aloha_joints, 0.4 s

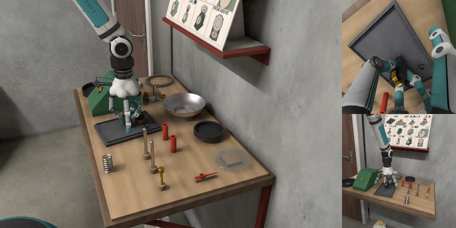R joints 23 57 92 -1 31 -17, 576 -219 65, 0 -1 -100, 100 -9 0, 20, tips 0 -19 146, 89 -29 145, 9 14 146, -10 15 146, -89 -29 145. Torso joints 861. Base. Camera 205 -1087 604, 46 73 -50, 84 -54 -1
[0.399, 1.002, 1.604, -0.012, 0.533, -0.296, 0.12, 0.000, -0.019, 0.146, 0.089, -0.029, 0.145, 0.009, 0.014, 0.146, -0.010, 0.015, 0.146, -0.089, -0.029, 0.145, 0.861, 0.000, 0.000, 0.000]

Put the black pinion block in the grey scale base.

[0.400, 1.022, 1.594, -0.013, 0.522, -0.296, 0.03, 0.000, 0.008, 0.127, 0.090, -0.029, 0.145, 0.005, -0.010, 0.132, -0.008, -0.007, 0.135, -0.089, -0.029, 0.145, 0.861, 0.000, 0.000, 0.000]
